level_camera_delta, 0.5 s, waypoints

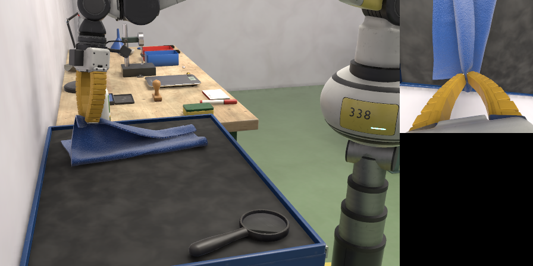R -255 339 980, -7 97 -22, 63 -13 -76, 4. Camera 421, 0 35 94, 100 0 0

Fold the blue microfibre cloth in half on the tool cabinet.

R459530536487531500502
